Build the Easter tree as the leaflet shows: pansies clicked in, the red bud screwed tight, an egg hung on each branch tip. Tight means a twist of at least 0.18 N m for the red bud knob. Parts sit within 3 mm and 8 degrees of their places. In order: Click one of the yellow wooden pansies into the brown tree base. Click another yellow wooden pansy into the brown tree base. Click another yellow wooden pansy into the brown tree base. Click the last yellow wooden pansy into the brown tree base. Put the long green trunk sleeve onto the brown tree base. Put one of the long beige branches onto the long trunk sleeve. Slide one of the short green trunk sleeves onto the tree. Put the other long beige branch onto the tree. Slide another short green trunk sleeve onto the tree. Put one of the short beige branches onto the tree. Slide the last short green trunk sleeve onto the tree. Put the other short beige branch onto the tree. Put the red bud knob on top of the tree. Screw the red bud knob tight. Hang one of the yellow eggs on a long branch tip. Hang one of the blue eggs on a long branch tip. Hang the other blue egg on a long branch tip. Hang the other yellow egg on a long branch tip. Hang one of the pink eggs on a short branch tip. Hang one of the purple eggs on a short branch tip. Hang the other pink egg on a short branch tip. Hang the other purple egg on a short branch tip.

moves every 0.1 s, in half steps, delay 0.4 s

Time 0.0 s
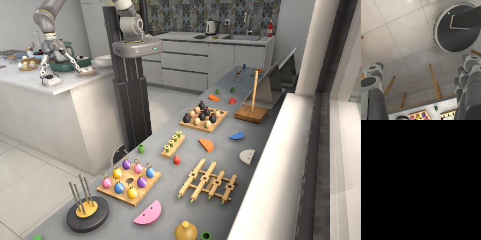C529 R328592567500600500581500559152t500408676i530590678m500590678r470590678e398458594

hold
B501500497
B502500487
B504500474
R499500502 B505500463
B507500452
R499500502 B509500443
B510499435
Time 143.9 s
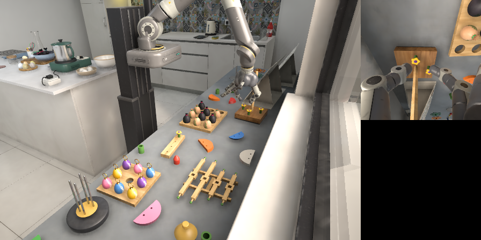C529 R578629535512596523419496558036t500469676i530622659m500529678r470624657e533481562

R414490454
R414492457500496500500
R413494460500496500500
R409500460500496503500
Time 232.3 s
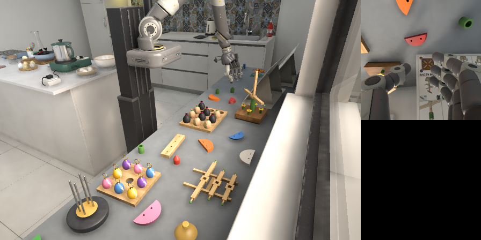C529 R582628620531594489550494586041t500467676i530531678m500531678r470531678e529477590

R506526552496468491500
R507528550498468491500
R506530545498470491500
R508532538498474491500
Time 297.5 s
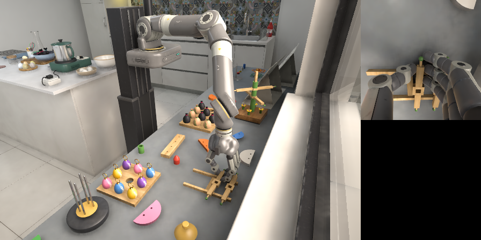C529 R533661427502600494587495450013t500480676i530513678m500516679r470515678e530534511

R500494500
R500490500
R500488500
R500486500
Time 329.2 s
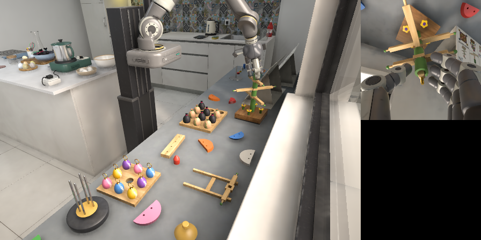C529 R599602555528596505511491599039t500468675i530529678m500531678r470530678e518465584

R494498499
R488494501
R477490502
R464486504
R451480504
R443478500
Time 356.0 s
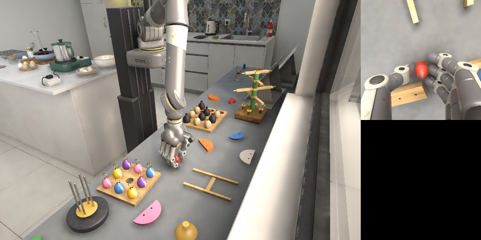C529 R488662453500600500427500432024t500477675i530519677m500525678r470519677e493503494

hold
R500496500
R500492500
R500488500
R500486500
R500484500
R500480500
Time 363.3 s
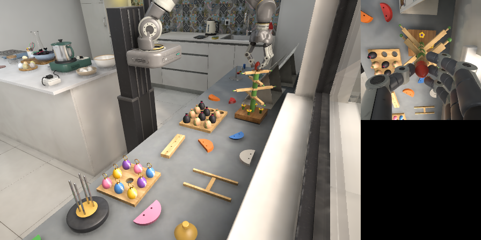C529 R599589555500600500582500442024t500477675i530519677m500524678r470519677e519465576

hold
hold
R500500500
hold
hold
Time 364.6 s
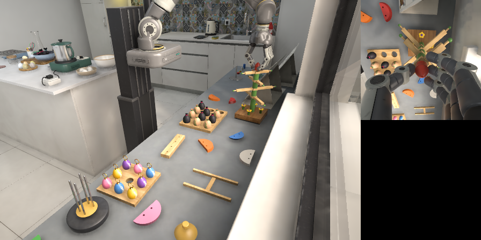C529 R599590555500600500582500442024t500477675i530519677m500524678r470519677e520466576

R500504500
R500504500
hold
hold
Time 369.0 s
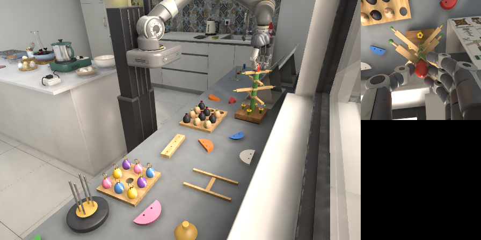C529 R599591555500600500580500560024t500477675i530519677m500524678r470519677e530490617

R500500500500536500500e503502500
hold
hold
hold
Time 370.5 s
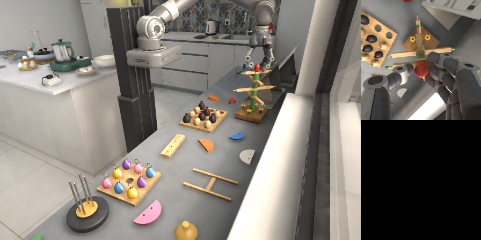C529 R599591555500600500600500501036t500470676i530526677m500530678r470525677e531494621

R498498501500482500500
R499498498500464500500
R500500497500442500500
R500500497500424500500
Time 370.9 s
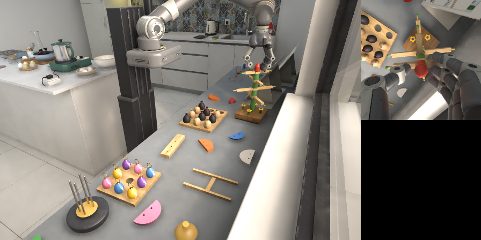C529 R599591555500600500600500502042t500466676i530531678m500531678r470531678e530494621

R499500498500412500500
R499500498500404500500e496476478
R502500499500404500500e493466470
R503498498500404500500
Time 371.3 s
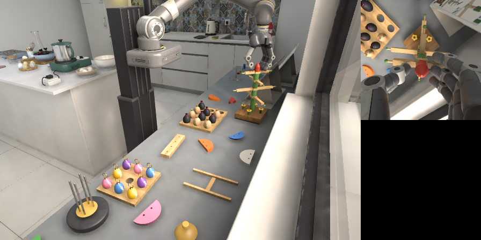C529 R599591555500600500593500536042t500466676i530531678m500531678r470531678e530493620

R503498500500402500500
R501500502500402500500
R500500500499404498500
R502500499500404497500
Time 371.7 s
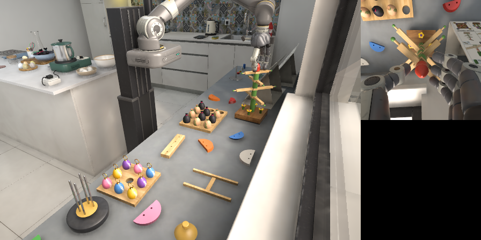C529 R599591555500600500546500589042t500466676i530531678m500531678r470531678e529487615

R500498500500404500500
R501500502500404500500
R501500502500402500500
R501498502500402500500
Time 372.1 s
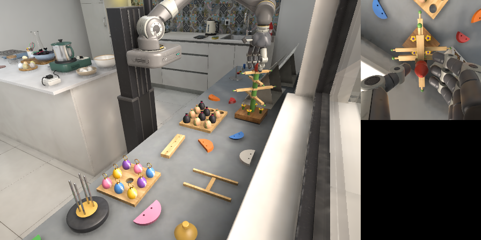C529 R599591555500600500473500596042t500466676i530531678m500531678r470531678e528485612

R500498500500404500500
R498500501500402500500
R500500503502400499500e494488489
R498500501502400499500
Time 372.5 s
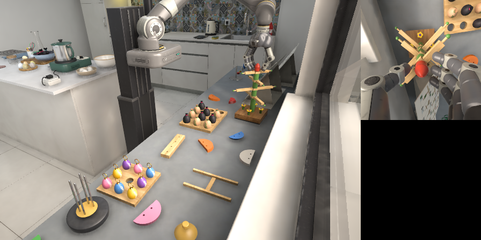C529 R600591555500600500410500544042t500466676i530531678m500531678r470531678e528482609

R498500501500398500500
R500498500499398498500
R500500503500398497500
R498500501500400500500
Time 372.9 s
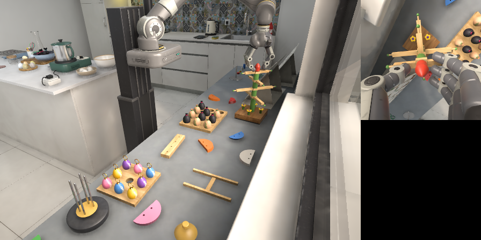C529 R600591555500600501402500479042t500466676i530531678m500531678r470531678e527479606

R499500498500400500500
R497500500500398500500
R497500500500398500500
R497500500500400500500
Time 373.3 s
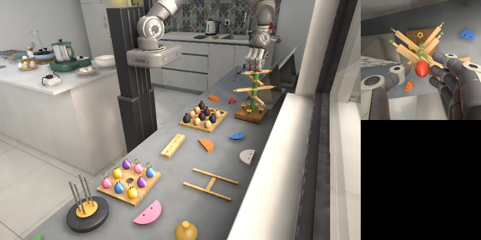C529 R600591556500600500454500411042t500466676i530531678m500531678r470531678e525475601

R499500498502400499500
R498500497500406500500
R498500497500414500500
R498500501500434500500
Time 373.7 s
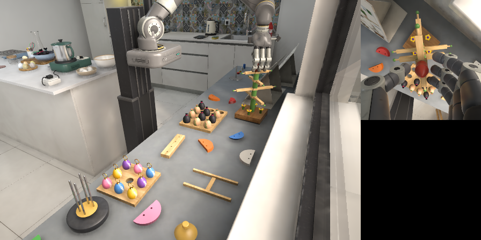C529 R599591556500600500521500402042t500466676i530531678m500531678r470531678e524472595

R498500501500454500500
R500500500500474500500
R500500500
hold
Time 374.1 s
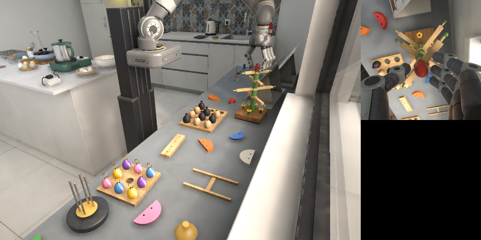C529 R599591555500600500578500438042t500466676i530531678m500531678r470531678e523470590

hold
Rt500502500i500498500m500497500r500498500
Rt500511500i500490500m500489500r500490500
Rt500512500i500489500m500488500r500489500
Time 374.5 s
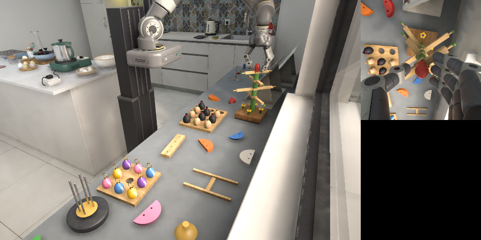C529 R599591555500600500587500451042t500466676i530531678m500531678r470531678e522469589

Rt500501500i500501500m500499500r500501500
R500498500t500502499i500501500m500499499r500501500
Rt500503498i500500499m500498498r500500499
Rt500509497i500494499m500493498r500494499
hold
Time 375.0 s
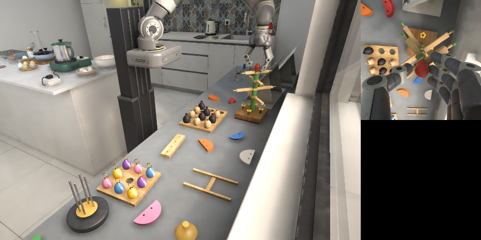C529 R599591555500600500587500451026t500475676i530523678m500524679r470523678e522469589

hold
Rt500506499i500498500r500498500
Rm500493499
Ri500499500r500499500
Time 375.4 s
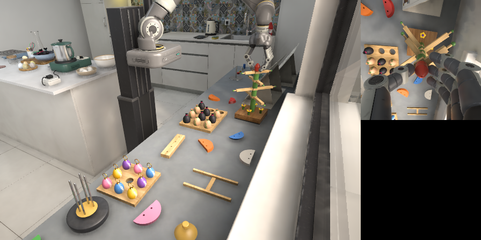C529 R599591555500600500587500451025t500476674i530523677m500524678r470523677e522469589

Ri500499500
Rm500492498r500499500
Ri500499500
Rr500499500
R500502500500512500500
R500502500500530500500
R502502499500548500500
R502502499500564500500t500508498i500499500m500491498r500499500
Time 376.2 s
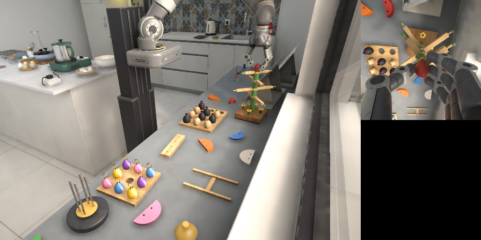C529 R599591555500600500587500451024t500477675i530519677m500524678r470519677e522469589

R502502499500580500500
R502504499501594502500
R502504499501600502500i500499500r500499500
R502504499500604500500
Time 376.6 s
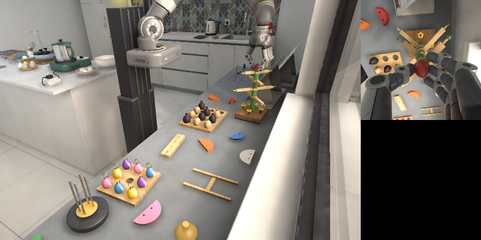C529 R599591556500600500559500419023t500477675i530519677m500524678r470518677e523470592

R502504499500604500500
R502504499500606500500
R502504499498604501500
R502504499501600502500
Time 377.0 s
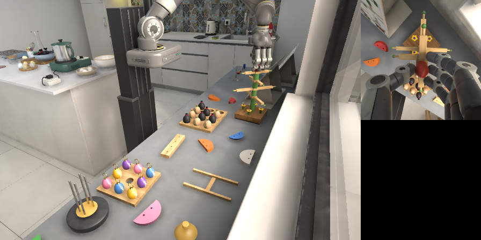C529 R599591556500600501496501400023t500478675i530518677m500524679r470517677e524473597

R500504497500600500500
R500504497500600500500i500499500m500489497r500499500
R500502497500594500500
R500502497501588502500
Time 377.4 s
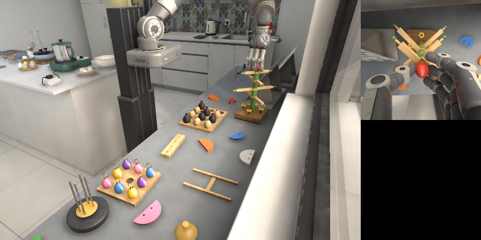C529 R600591555500600501427500432023t500478675i530517677m500525679r470517677e526476602

R499502498501574502500e507518520
R499504498500556500500e505514516
R500504500500534500500
R500502500500514500500
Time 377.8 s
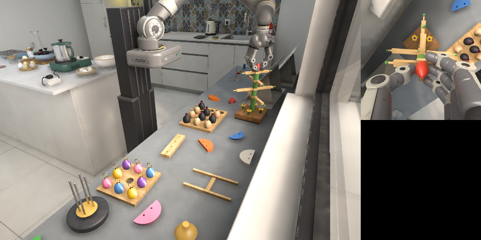C529 R600591555500600501400500505023t500478675i530517677m500525679r470516677e527479605

hold
hold
R500502500500514500500
R500502500500532500500
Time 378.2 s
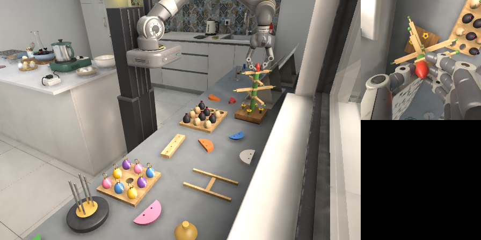C529 R600592555500600501404500527023t500478675i530517677m500525679r470516677e528481608

R498504501500552500500
R498504501500568500500
R498504501500582500500
R498504501501594502500
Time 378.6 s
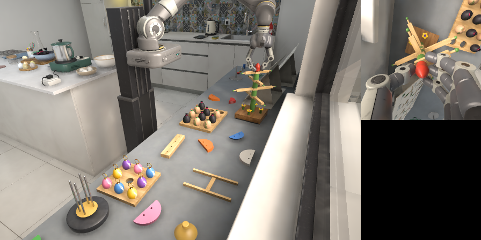C529 R600592555500600501410500543023t500478675i530517677m500525679r470516677e528481608

R498504501501600502500e508524524
R498504501500600500500e507526527
R500504503498598501500
R498502501500598500500
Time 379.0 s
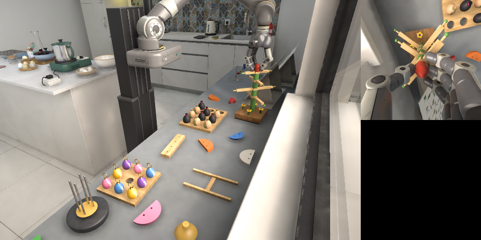C529 R599592554500600501446500584023t500478675i530517677m500524679r470516677e528484611

R498502501500598500500
R498502501501596502500
R498502501501596502500
R500504503500596500500
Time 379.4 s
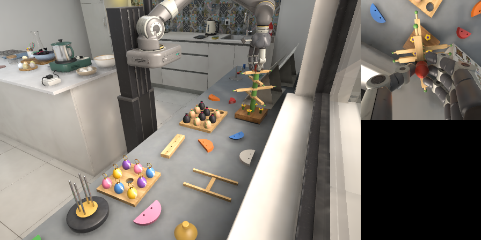C529 R599592554500600500519500598023t500478675i530517677m500524679r470516677e529487615

R500502503500592500500e504524519
R500502503500584500500
R500502503500570500500
R498502501500554500500
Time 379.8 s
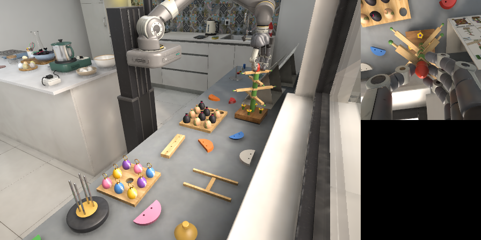C529 R599592555500600500581500559023t500478675i530517677m500524679r470516677e529489617

R500502500501536502500
R500502500501516502500
R500502500500504500500
hold
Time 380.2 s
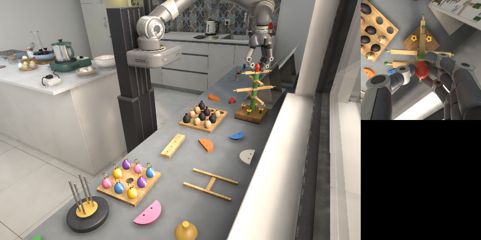C529 R599592555501600500600499509023t500478675i530517677m500524679r470516677e530492619

hold
Rt500504499m500494499
R500500500500498500500t500501500m500499500
R500498500500488500500t500499500i500502500m500501500r500502500
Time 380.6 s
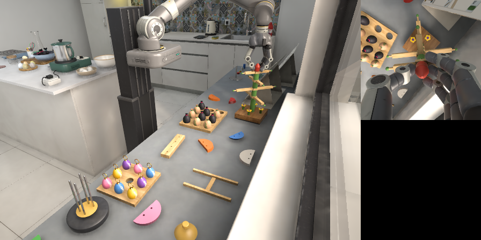C529 R599592555500600500600500501023t500478675i530517677m500524679r470516677e530492619

R502498499500474500500t500497500i500503500m500503500r500503500
R502498499500454500500t500496500i500505500m500504500r500505500
R499498498500434500500t500493500i500509501m500506500r500509501
R499498498500418500500t500490500i500511501m500505499r500511501
R500498497500408500500t500493500i500510501r500510501
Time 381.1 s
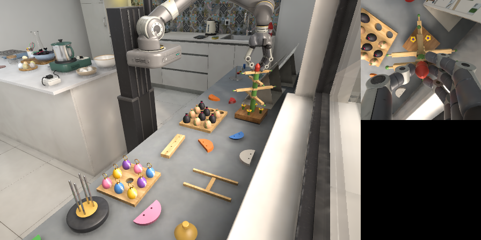C529 R599591555500600500599500515027t500476676i530518677m500526679r470518677e530492619

R502500499500404500500
R503500500500404500500
R503500500500404500500r500502500
R502498499499404498500
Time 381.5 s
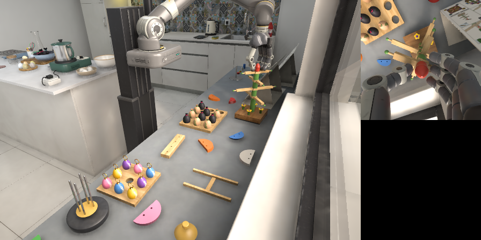C529 R599591555500600500576500565040t500468676i530528678m500531678r470528678e529490617

R502498499499402498500
R500500500500402500500
R500500500500404500500
R500500500500404500500
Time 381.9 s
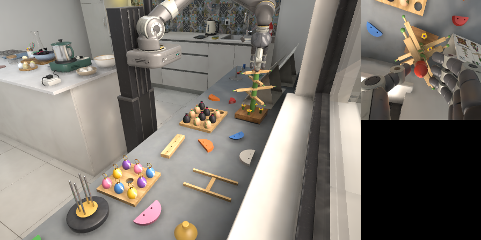C529 R599591555500600500512500599042t500467676i530531678m500532678r470531678e529487615

R500500500500404500500
R500500500500404500500
R500500500500404500500
R500500500502402499500
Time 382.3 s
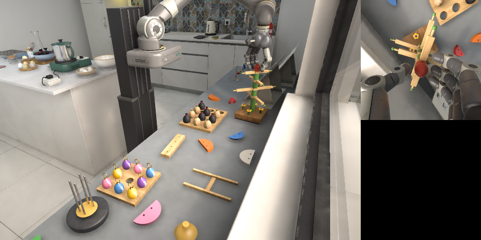C529 R599591555500600500441500581042t500467676i530531678m500532678r470532678e528485612

R500500500502402499500
R500498500499402498500
R500498503499400498500e494488492
R498500504500400500500
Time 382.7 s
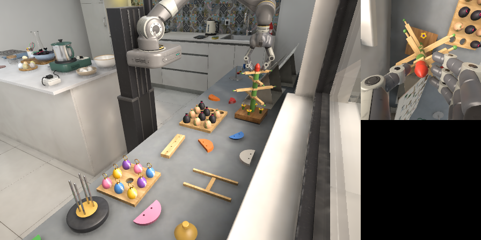C529 R600591555500600501402499520042t500467676i530531678m500532678r470532678e528482608

R498500501500400500500
R499498498502400499500
R497498500502398499500
R498498501500398500500
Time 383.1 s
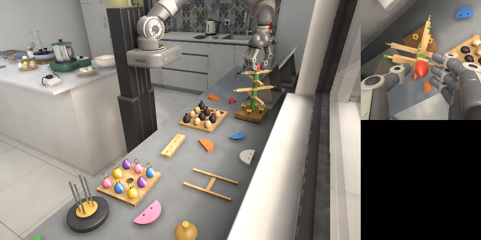C529 R600591555500600500421500438042t500467676i530531678m500532678r470532678e526479605

R498500501500400500500
R500500500500400500500
R498500497500398500500
R496500498500400500500e495488479
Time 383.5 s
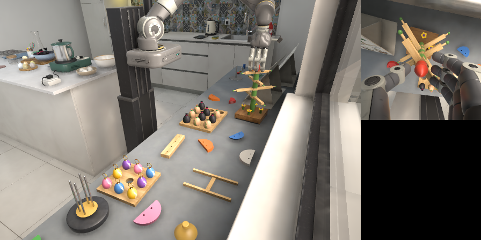C529 R599591555500600500478500402042t500467676i530531678m500532678r470532678e525475600

R497500500502408499500e494488475
R498500501502420499500e494488472
R500498497500440500500e496490478
R499500498500460500500
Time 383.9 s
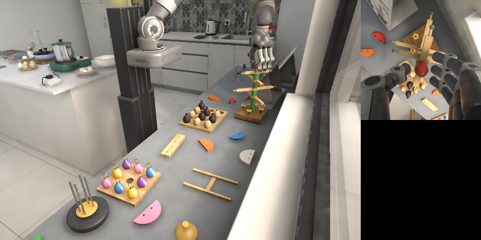C529 R599591555500600500553500415042t500467676i530531678m500532678r470532678e524472595

R498500501500480500500
R500500500
R500500500
hold
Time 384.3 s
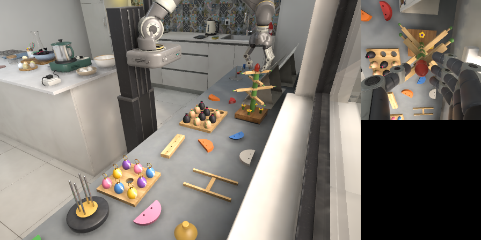C529 R599591555500600500586500449042t500467676i530531678m500532678r470532678e523470590

Rt500505500i500495500m500495500r500496500
Rt500512500i500489500m500488500r500489500
R500498500t500511500i500489500r500489500
Rt500503500i500499500m500499500r500499500
R500500500t500503498i500500499m500499498r500500499
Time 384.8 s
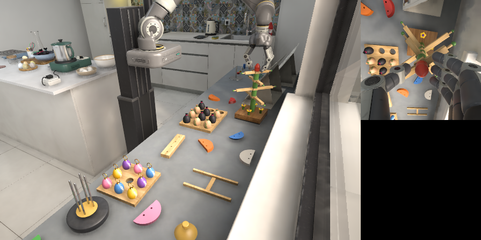C529 R599591555500600500587500451041t500467676i530530678m500531678r470531678e523470590

Rt500504497i500500499m500497498r500500499
Rt500505498m500497499
Rt500505499i500497500m500495500r500497500
Rm500495499
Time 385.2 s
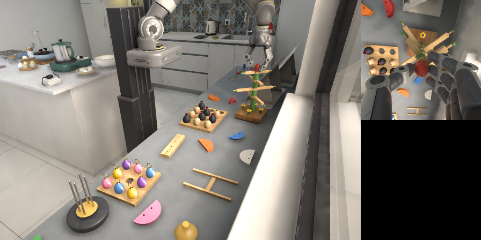C529 R599591555500600500587500451027t500475676i530523678m500526678r470524678e523470590

Rt500505499
Rt500506499i500498500m500494499r500498500
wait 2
R500500500500520500500t500506498i500499500m500493498r500499500
R502502499500542500500i500499500r500499500
R500502500500564500500t500507498
R501502502500582500500i500499500r500499500
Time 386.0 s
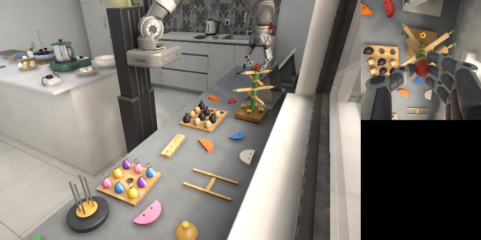C529 R599591555500600500587500451024t500477675i530519677m500525678r470520677e523470590

R503502500500596500500
R502502499500600500500
R502502499500600500500
R502502499500600500500
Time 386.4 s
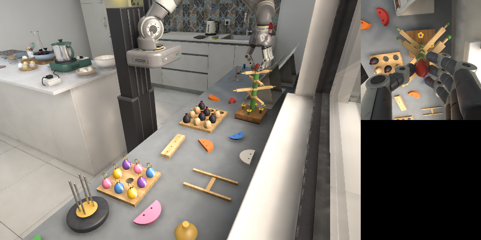C529 R599591555500600500563500422024t500477675i530518677m500525678r470519677e523471593

R502502499500600500500
R500502497501596502500e509520528
R500502497501582502500e508518524
R499502498498564501500
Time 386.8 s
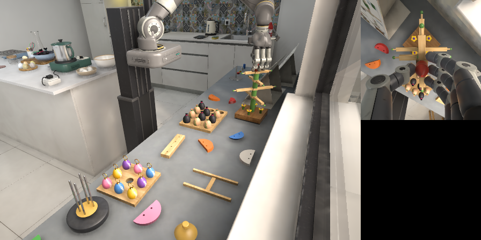C529 R599591556500600500492500400024t500478675i530518677m500525678r470519677e524474599

R499502498498538501500
hold
hold
R499502498500518500500
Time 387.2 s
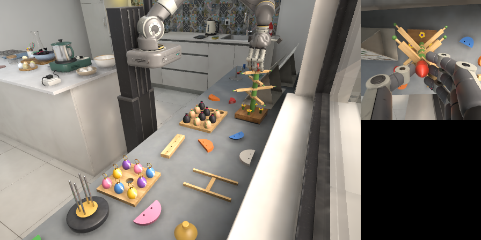C529 R600591555500600500428500431024t500478675i530518677m500525678r470519677e526477604

R499502498500542500500
R499502498500564500500
R499502498500582500500
R499502498500592500500e508522524
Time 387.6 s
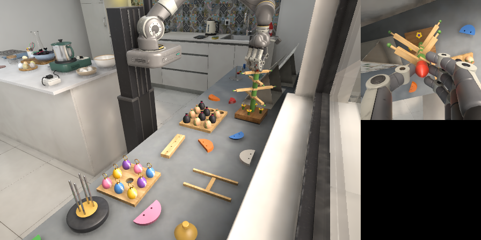C529 R600591555500600500420500440024t500478675i530518677m500525678r470519677e526478604

R498502497500596500500e509524526
R499502498500596500500e507518520
R497502500501598502500e505516514
R497502500501596502500
